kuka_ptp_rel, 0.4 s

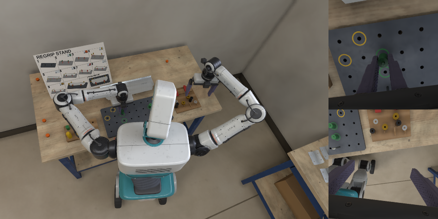R joints -16 132 40 105 -47 94 -143, 372 -292 294, 0 0 -100, 0 -100 0, 128. L joints 93 42 -96 117 90 -85 92, 389 150 41, 0 0 -100, 28 -96 0, 20. Torso joints 357. Base. Camera -295 123 1328, 47 -17 -87, -8 -99 15

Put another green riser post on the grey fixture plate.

L: PTP_REL {A1 -0.29, A2 0.47, A3 -0.18, A4 0.36, A5 -0.39, A6 0.20, A7 -0.08}
L: GRIP(0.4)
